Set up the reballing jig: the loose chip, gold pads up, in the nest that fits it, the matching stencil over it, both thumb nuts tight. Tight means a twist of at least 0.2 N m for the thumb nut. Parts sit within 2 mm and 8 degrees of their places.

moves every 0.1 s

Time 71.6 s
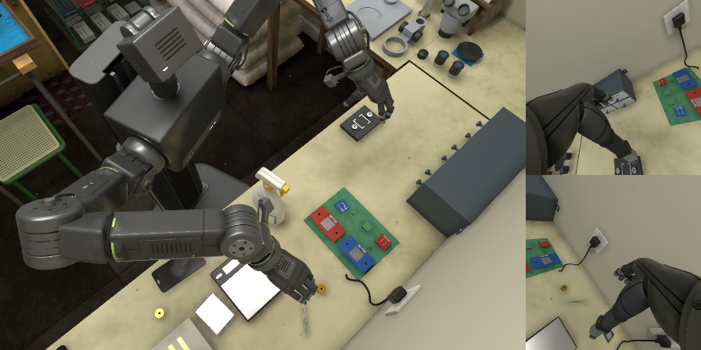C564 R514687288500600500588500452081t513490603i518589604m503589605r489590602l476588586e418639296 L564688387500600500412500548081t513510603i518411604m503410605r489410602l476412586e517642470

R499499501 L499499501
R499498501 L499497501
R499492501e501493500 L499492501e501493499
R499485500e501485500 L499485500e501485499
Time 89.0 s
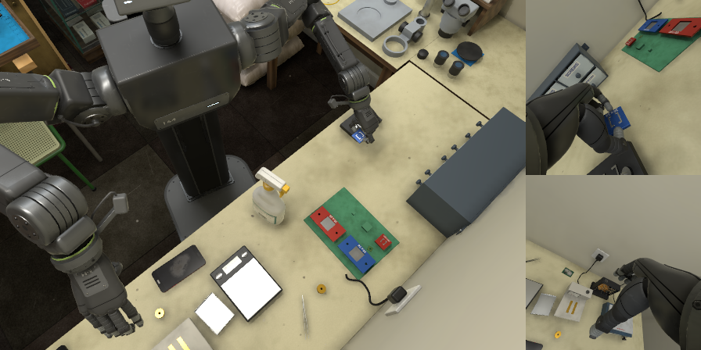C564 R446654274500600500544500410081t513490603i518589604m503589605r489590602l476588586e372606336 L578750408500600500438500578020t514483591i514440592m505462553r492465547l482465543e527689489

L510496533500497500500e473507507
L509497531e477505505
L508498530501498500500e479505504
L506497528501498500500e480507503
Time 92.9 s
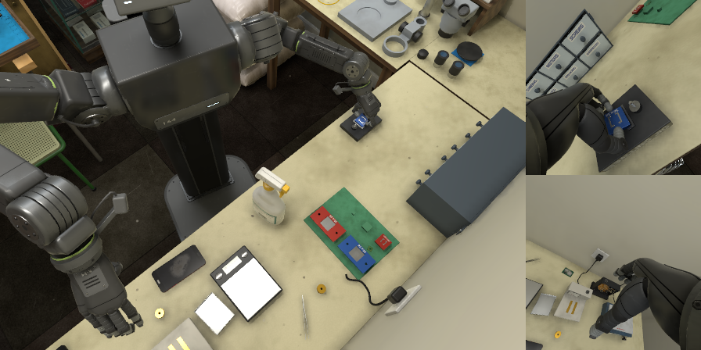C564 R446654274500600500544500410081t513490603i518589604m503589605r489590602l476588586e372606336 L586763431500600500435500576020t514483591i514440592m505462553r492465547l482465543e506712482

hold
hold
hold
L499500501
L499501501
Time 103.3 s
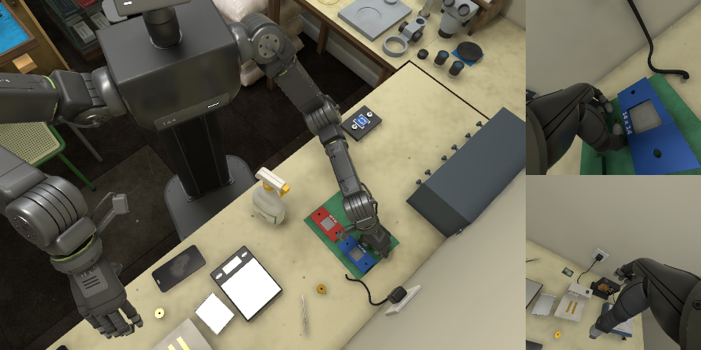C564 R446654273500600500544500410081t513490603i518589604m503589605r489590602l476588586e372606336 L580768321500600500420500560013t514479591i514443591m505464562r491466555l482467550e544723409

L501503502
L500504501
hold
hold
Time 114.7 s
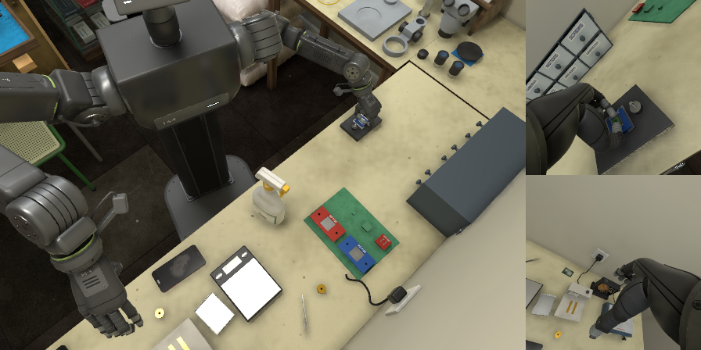C564 R446654274500600500544500410081t513490603i518589604m503589605r489590602l476588586e372606336 L586764430500600500435500576005t514475591i515454592m505463554r492465548l482466544e507711482

hold
hold
L500500500
hold
L500501500
L500501500
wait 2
Lt500499499i501502499
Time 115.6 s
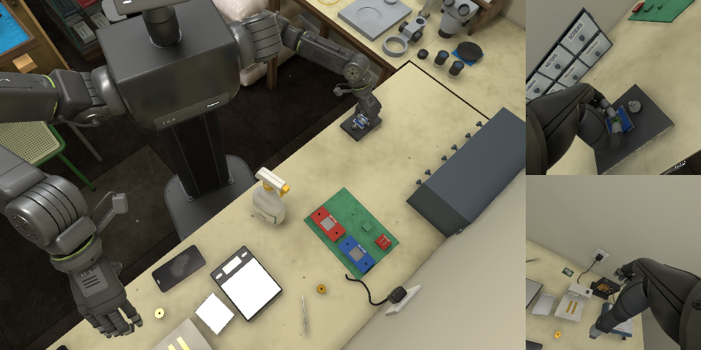C564 R445654274500600500544500410081t513490603i518589604m503589605r489590602l476588586e372606336 L586764430500600500435500576005t514476591i516454592m505463554r492465548l482466544e508711482

Lt500499500i500501500
Lt500501500i500499500
Lt500502500i499498500
Lt500503500i500497500
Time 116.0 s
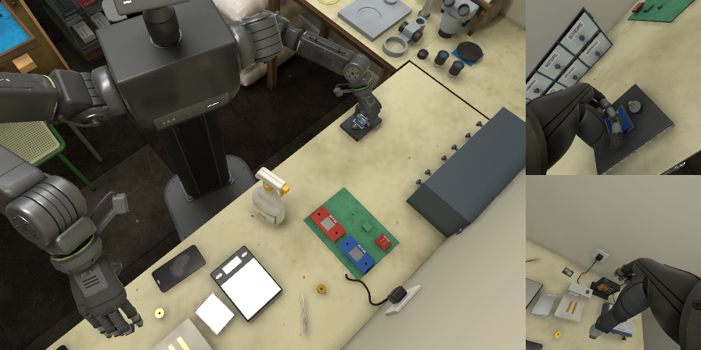C564 R446654274500600500544500410081t513490603i518589604m503589605r489590602l476588586e372606336 L586764430500600500435500576006t514476591i516453591m505463554r492465548l482466544e508711482

Lt500504500i500496500
Lt500506500i499490500m500501503r500501502l500500501
Li499492500m500500505r500501504
Li499495500m500500505r500501503l501501505
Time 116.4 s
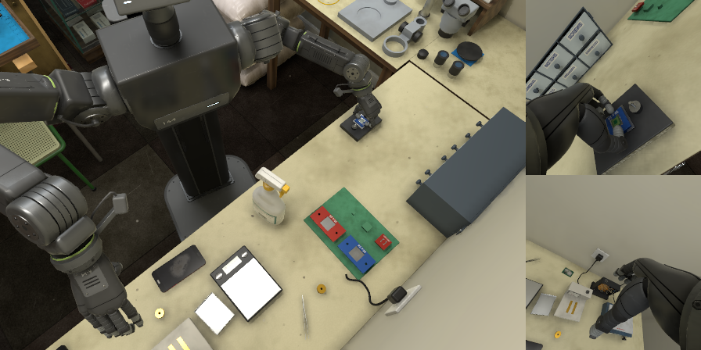C564 R446654274500600500544500410081t513490603i518589604m503589605r489590602l476588586e372606336 L586764430500600500435500576016t514482591i515444591m505463557r492466551l482466545e508711482

Lt500498500m500500506r500501506l501501505
Lt500498500i500502500
Lt500496499i500504499m500500501r500500502l500500501
Lt500496499i500505499m500500497r500500498l500500498
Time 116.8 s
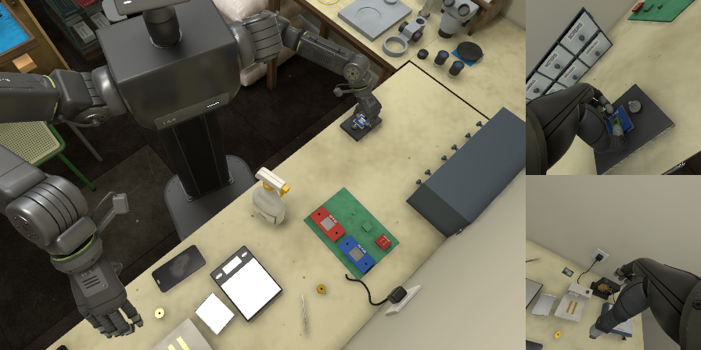C564 R446654274500600500544500410081t513490603i518589604m503589605r489590602l476588586e372606336 L587764430500600500435500576013t514479590i514445591m505463561r492466555l482467549e508711482

Lt500496499m500500497
L499499501t500498500i499498500m500500502r500500501l500500501
Lt500500501i499496501m500501503
Lr500500502
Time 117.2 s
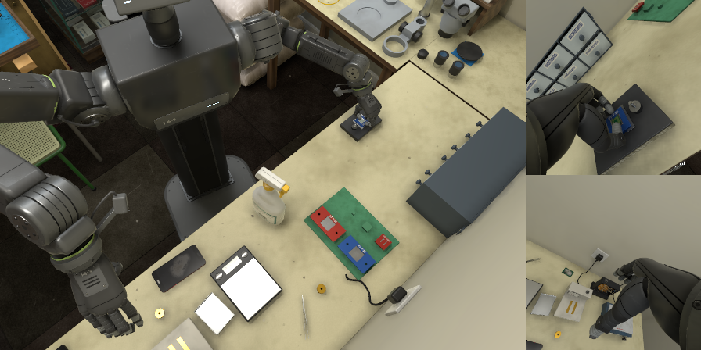C564 R446654274500600500544500410081t513490603i518589604m503589605r489590602l476588586e372606336 L586764430500600500435500576010t514477590i514445591m506464562r492466555l482467550e508711482

L500500500m500500501r500500501
L500499500
hold
L499497500
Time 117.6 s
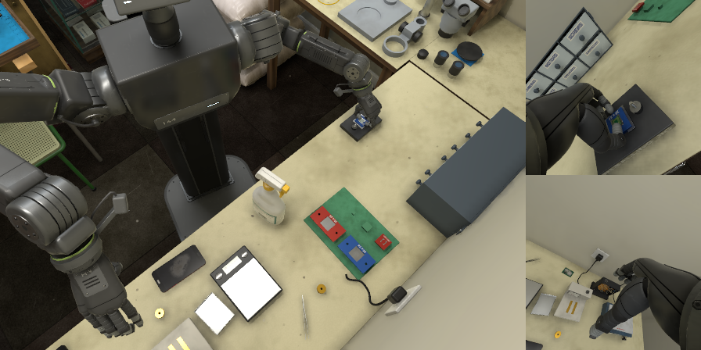C564 R446654274500600500544500410081t513490603i518589604m503589605r489590602l476588586e372606336 L587764430500600500435500576011t514477591i514444592m506464562r492467555l482467550e508711482

L499495500
L499491501
L499488501
L499486501
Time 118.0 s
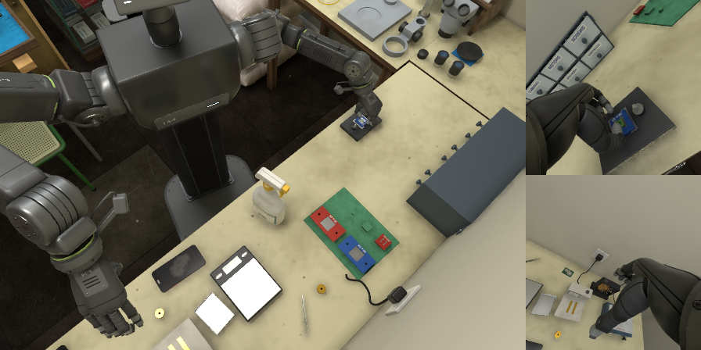C564 R446654274500600500544500410081t513490603i518589604m503589605r489590602l476588586e372606336 L586761430500600500435500576011t514477591i514444592m506464562r492467555l482467550e508710483

L499485501
L499487500
L500490500
L500493500
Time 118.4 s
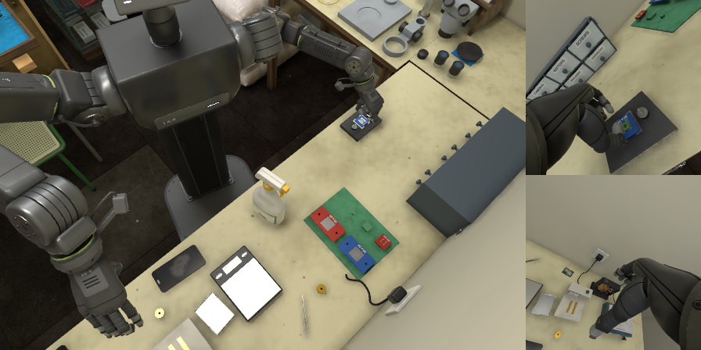C564 R446654274500600500544500410081t513490603i518589604m503589605r489590602l476588586e372606336 L586757430500600500435500576011t514477591i514444592m506464562r492467555l482467550e508708484

hold
hold
hold
L499495498e499504497
L498489495500501500500e499507495
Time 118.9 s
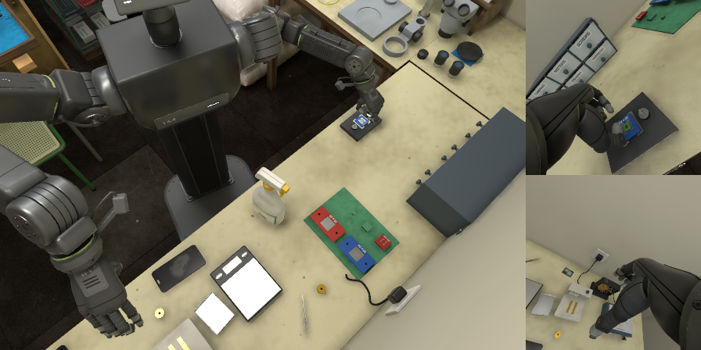C564 R446654274500600500544500410081t513490603i518589604m503589605r489590602l476588586e372606336 L586756430500600500435500576011t514477591i514444592m506464562r492467555l482467550e508708484

L497484491500502500500e500510492
L497483488500503500500
L497485486500504500500
L497488483500506500500
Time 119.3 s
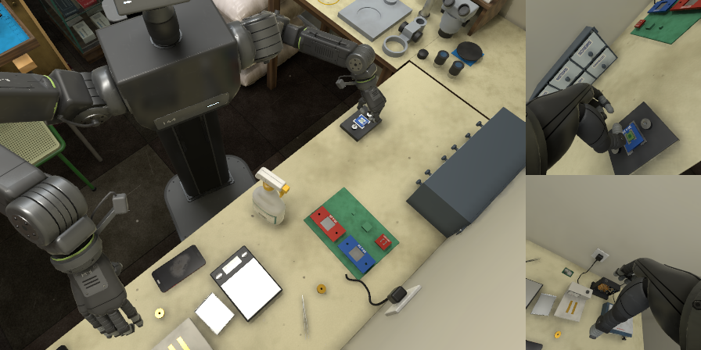C564 R446654274500600500544500410081t513490603i518589604m503589605r489590602l476588586e372606336 L586750426500600500437500578011t514477591i514444592m506464562r492467555l482467550e509711482

L495490478500509500500
L494491472499513500500
L492492464499515500500
L491494458500516501500
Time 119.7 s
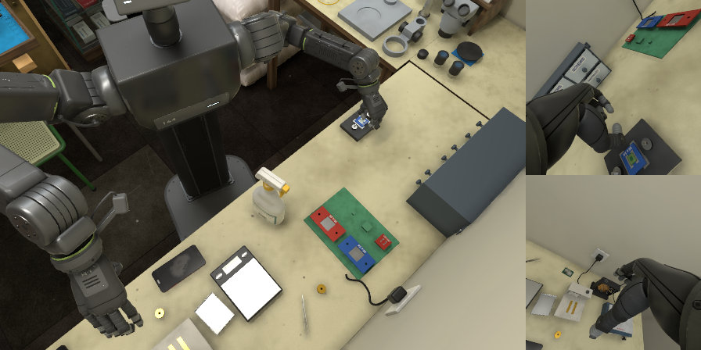C564 R446654274500600500544500410081t513490603i518589604m503589605r489590602l476588586e372606336 L584748418500600500446500584011t514477591i514444592m506464562r492467555l482467550e514710481

L490495451500517500500e534497490
L489495447500518500500
L489496445499518500500
L489498445499518500500
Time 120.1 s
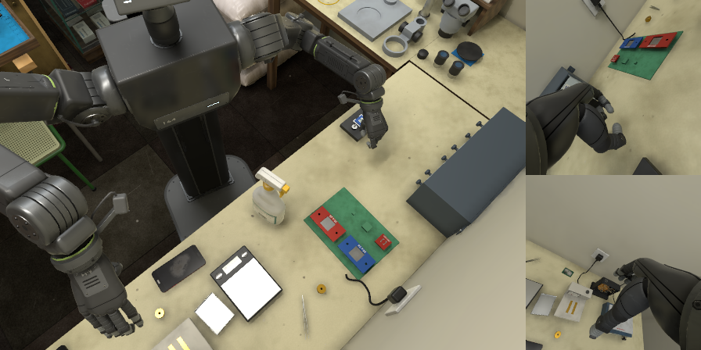C564 R446654274500600500544500410081t513490603i518589604m503589605r489590602l476588586e372606336 L581746401500600501465499594011t514477591i514444592m506464562r492467555l482467550e527710477

L488498447499519500500
L488497448499520500500
L488497449499521500500
L489497449499521500500
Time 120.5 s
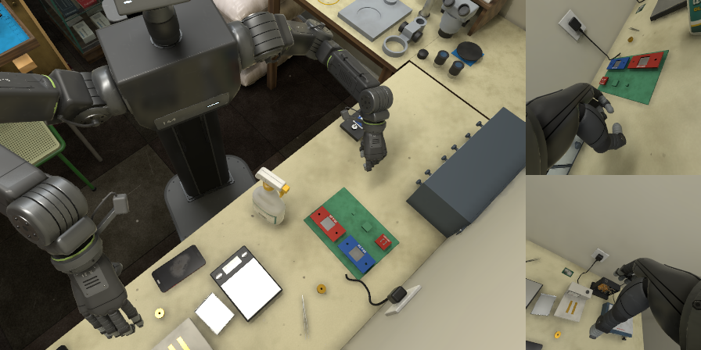C564 R446654273500600500544500410081t513490603i518589604m503589605r489590602l476588586e372606336 L577746382500600501488499599011t514477591i514444592m506464562r492467555l482467550e541709467

L492499448499521500500
L495500448499521500500
L497501449499521500500
L497501450499521500500
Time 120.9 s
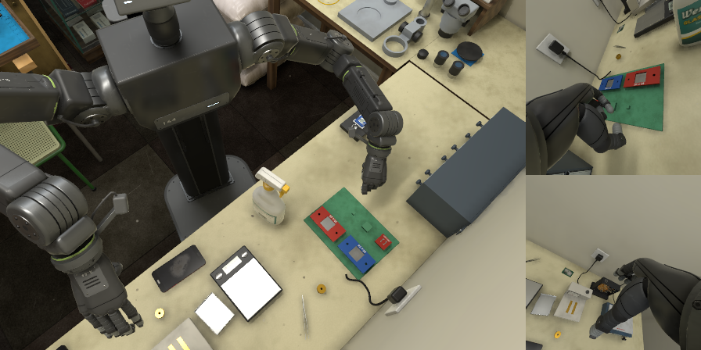C564 R446654273500600500544500410081t513490603i518589604m503589605r489590602l476588586e372606336 L574746362500600501516499599011t514477591i514444592m506464562r492467555l482467550e554707453

L496501451499521500500
L494501453499521500500e515504446
L493502454499521500500e513499447
L493502456499520500500e513494449
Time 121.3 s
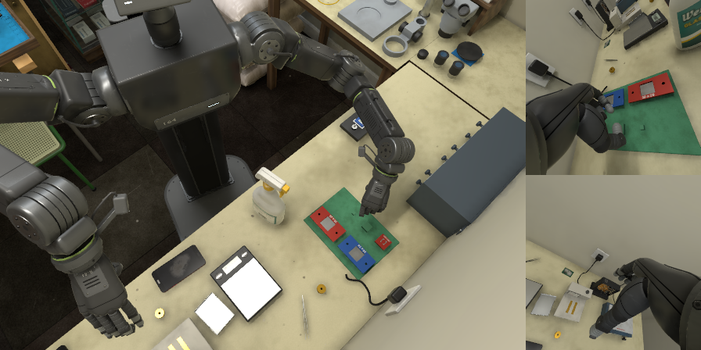C564 R446654273500600500544500410081t513490603i518589604m503589605r489590602l476588586e372606336 L573747345500600501541499591011t514477591i514444592m506464562r492467555l482467550e560708434

L494503459499519500500e511491450
L495503462499518500500e508490452
L495503465499516500500e505490455
L494504469499515500500e502491459
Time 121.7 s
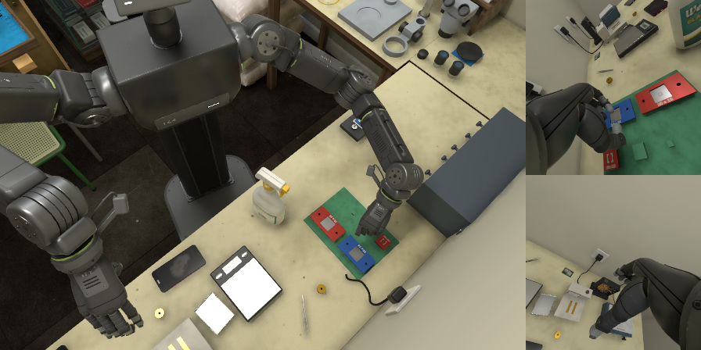C564 R446654273500600500544500410081t513490603i518589604m503589605r489590602l476588586e372606336 L571749331500600501560499580011t514477591i514444592m506464562r492467555l482467550e563704418

L494505472499513500500e500492463
L494505475499511500500e498492466
L495505479499510500500e497491469
L497505483499509499500
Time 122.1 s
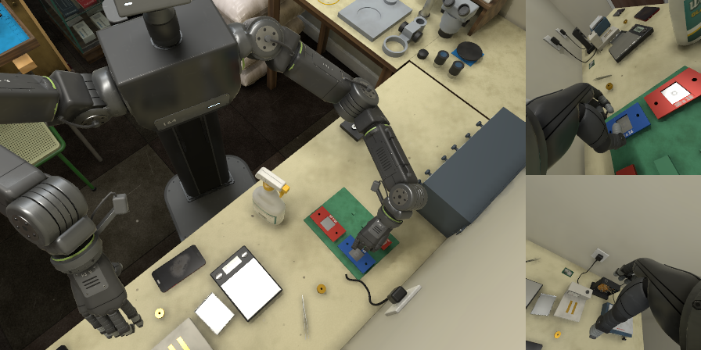C564 R446654273500600500544500410081t513490603i518589604m503589605r489590602l476588586e372606336 L569751322499600501571500570011t514477591i514444592m506464562r492467555l482467550e563701405

L498506485499508499500e496492474
L499506487500506499500
L499504492500504500500
hold
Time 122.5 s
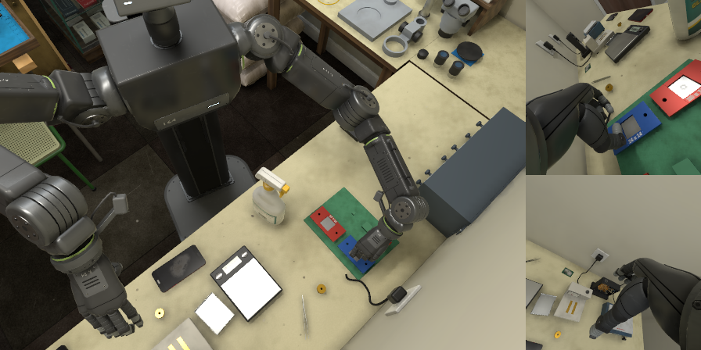C564 R446654273500600500544500410081t513490603i518589604m503589605r489590602l476588586e371606336 L569753317500600500577500564011t514477591i514444592m506464562r492467555l482467550e561699397

hold
hold
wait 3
L499498501
hold
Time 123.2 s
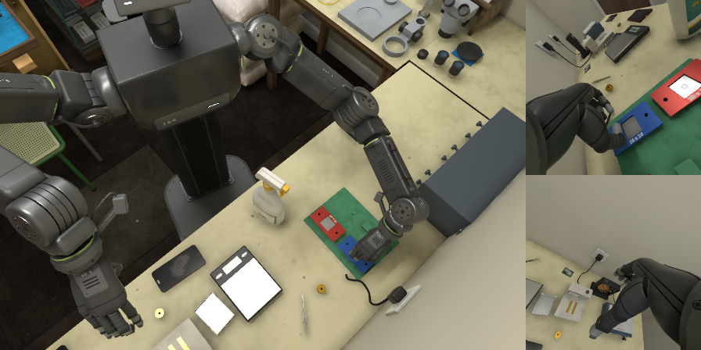C564 R446654273500600500544500410081t513490603i518589604m503589605r489590602l476588586e371606336 L569753317499600500577500564011t514477591i514444592m506464562r492467555l482467550e561699397

hold
hold
hold
Lt501502503i500497505m499500504
Lt501509510i500486512m499497518
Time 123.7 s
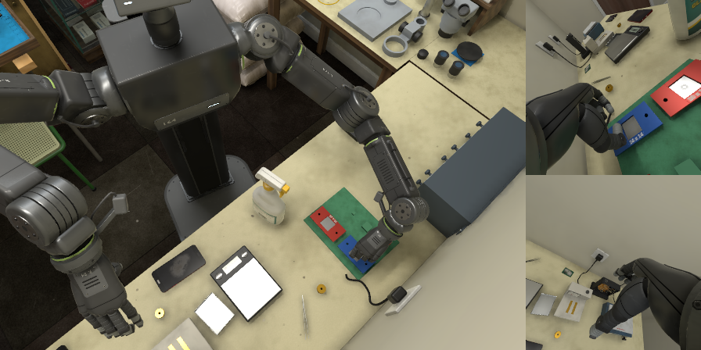C564 R446654273500600500544500410081t513490603i518589604m503589605r489590602l476588586e371606336 L569753317499600500577500564013t514478592i514442595m505464564r492467555l482467550e561699397

Lt500523514i503475513m499479536
Lt500528510i504472507m500459538
Lt498524503i504481501m501451525
Li504492499
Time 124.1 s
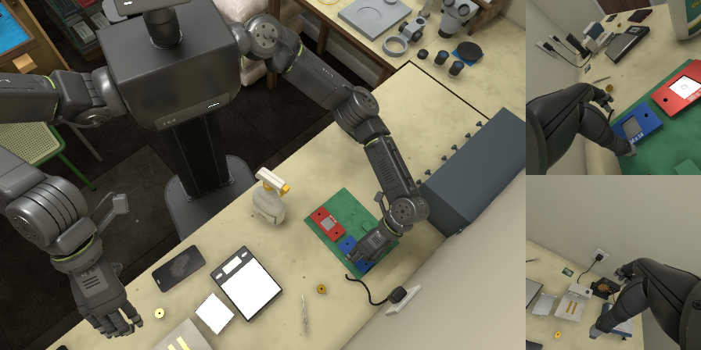C564 R446654273500600500544500410081t513490603i518589604m503589605r489590602l476588586e371606336 L569753317499600500577500564071t514504605i517413605m505429605r492467555l482467550e561699397

Li503498500
Li502499500m500493500
Lt500501500m500497500
Lt500501500
Lt500499500i500501500
L499501501t500491501i500506501m500506500
